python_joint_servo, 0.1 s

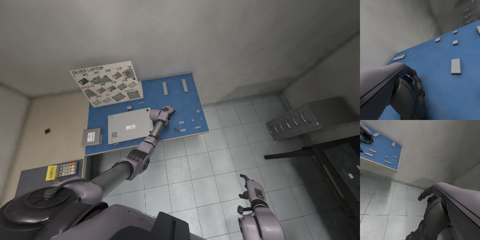R joints -52 28 136 1 -47 27, 231 -330 978, 0 0 -100, 100 0 0, 56, tips 15 -2 124, 25 95 126, 5 44 74, -11 40 66, -27 38 60. L joints 18 -2 56 15 -38 -27, 558 216 804, 2 -1 -100, -95 30 -3, 5, tips 15 -30 108, 22 -57 110, 5 -44 74, -11 -40 66, -27 -38 59. Torso joints 623. Base. Head 19 69. Camera 213 18 1710, 34 12 -93, 32 -95 0
right.servo_j([-0.909, 0.482, 2.370, 0.010, -0.813, 0.475])
right.gripper.move(0.056)
right.move_thumb(0.015, -0.002, 0.124)
right.move_index(0.025, 0.095, 0.126)
right.move_middle(0.005, 0.044, 0.074)
right.move_ring(-0.011, 0.040, 0.066)
right.move_little(-0.027, 0.038, 0.060)
left.servo_j([0.309, -0.034, 0.985, 0.262, -0.665, -0.463])
left.gripper.move(0.005)
left.move_thumb(0.015, -0.030, 0.108)
left.move_index(0.022, -0.057, 0.110)
left.move_middle(0.005, -0.044, 0.074)
left.move_ring(-0.011, -0.040, 0.066)
left.move_little(-0.027, -0.038, 0.059)
torso.move(0.623)
base.move(0.000, 0.000, 0.000)
head.move(0.329, 1.199)

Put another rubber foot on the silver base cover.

right.move_thumb(0.015, -0.001, 0.125)
right.move_middle(0.005, 0.043, 0.074)
right.move_little(-0.027, 0.038, 0.059)
left.servo_j([0.309, -0.034, 0.984, 0.262, -0.664, -0.464])
left.gripper.move(0.000)
left.move_thumb(0.016, -0.034, 0.107)
left.move_index(0.022, -0.052, 0.108)
left.move_middle(0.005, -0.044, 0.071)
left.move_ring(-0.011, -0.040, 0.063)
left.move_little(-0.027, -0.038, 0.056)
